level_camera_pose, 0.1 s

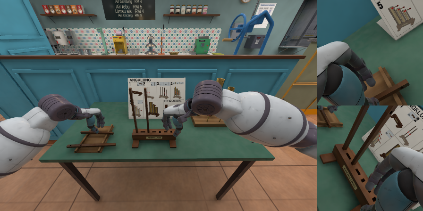R 63 379 364, 0 100 0, -57 1 82, 32, tips 21 32 153, 30 84 154, 6 84 154. L -352 447 449, 2 100 0, -4 0 -100, 24, tips 21 -35 153, 30 -80 154, 6 -80 155. Base. Head 0 33. Camera 517, 0 55 84, 100 0 0
R516595341500600500443501582032t500500500i500500500m500500500 L412612362502600500496500400024t500500500i500500500m500500500 B500500500 E500500

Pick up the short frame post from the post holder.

L412613362500600500496500400024
